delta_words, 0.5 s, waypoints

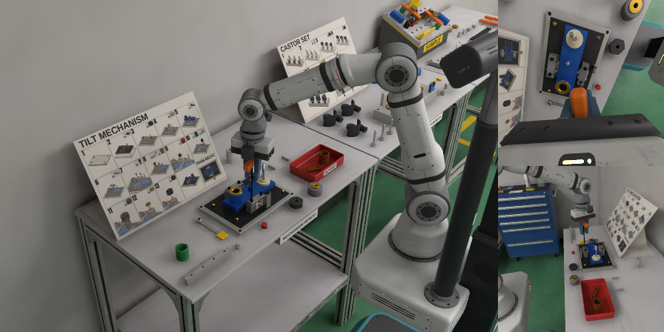R 8 937 1313, -1 100 0, 93 0 -38, 17. Camera 1081, 0 57 82, 100 0 0

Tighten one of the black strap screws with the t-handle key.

R left 4 down 1 ccw 57 close 17
